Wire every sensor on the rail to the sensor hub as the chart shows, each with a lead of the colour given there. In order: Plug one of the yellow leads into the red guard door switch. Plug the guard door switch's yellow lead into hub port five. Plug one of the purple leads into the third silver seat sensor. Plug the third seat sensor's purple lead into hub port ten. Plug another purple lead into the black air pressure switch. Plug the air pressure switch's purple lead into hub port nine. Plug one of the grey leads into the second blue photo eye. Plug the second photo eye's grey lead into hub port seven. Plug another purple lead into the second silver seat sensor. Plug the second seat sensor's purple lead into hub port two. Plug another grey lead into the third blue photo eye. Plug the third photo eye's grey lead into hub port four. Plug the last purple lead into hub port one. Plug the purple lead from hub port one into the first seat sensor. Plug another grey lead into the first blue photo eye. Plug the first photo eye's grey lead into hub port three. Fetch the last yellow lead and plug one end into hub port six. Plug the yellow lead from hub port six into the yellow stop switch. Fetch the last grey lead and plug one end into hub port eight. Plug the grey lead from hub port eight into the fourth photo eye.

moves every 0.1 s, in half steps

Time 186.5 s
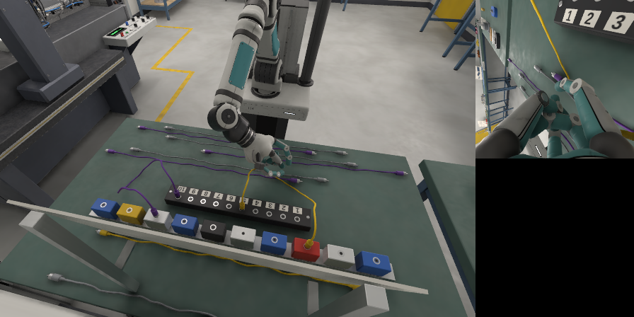C549 R534639361572567485458560568025t500523610i513495646m484482581r492511647l477492646e518545454

R503506503499500498500
R499500503
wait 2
Ri502499500r499502500
hold
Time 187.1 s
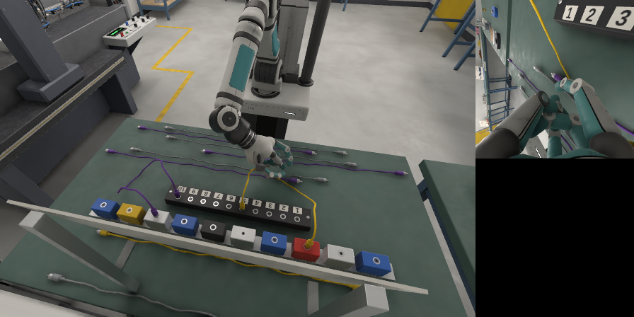C549 R535640361573567485459560568025t500523610i514495646m484482582r491512646l477492646e518546453

hold
hold
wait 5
R521508499
R544518496500498500500
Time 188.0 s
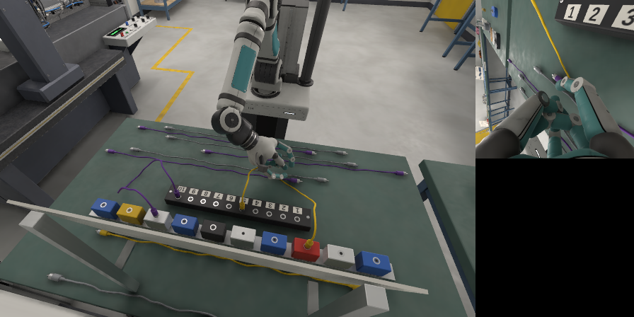C549 R538641361573567485459560568026t500523610i515495646m484482582r491513647l477492646e518546453

R552532495
R545540496500502500500
R527538498
R507530502
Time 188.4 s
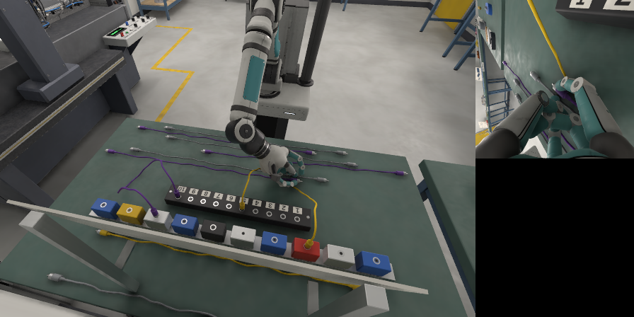C549 R546649360573567485459560569026t500523610i515495646m484482582r491513647l477492646e521547449

R499516503
hold
hold
Ri496502500r503497500
Ri487505492r509489492
